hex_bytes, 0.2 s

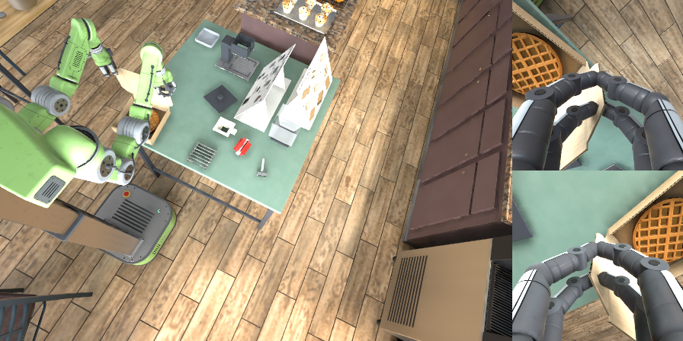R -315 1079 828, 2 100 8, -86 6 -50, 0, tips 18 -5 145, 18 5 145, -18 7 146, -18 -7 146. L -586 1078 919, 3 100 7, -35 -6 93, 0, tips 18 4 145, 18 -5 145, -18 -6 145, -18 8 146. Base. Camera 2064, 10 92 37, 99 -11 0

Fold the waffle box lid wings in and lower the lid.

82284080A8117DC93FFFF8008008008008008008008008008008008008167AE8037E97EF6BAFFF800800800800800800800800800800800800800800800
